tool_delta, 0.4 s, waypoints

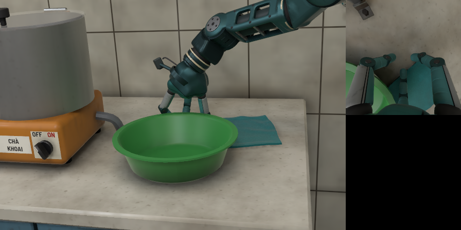R 1 412 1108, -13 94 33, 93 0 36, 40, tips 0 -28 152, 24 14 152, -24 14 152. Camera 449, -2 34 94, 100 7 0

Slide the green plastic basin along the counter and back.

R491495497500500500501t500499500i500500500m500500500
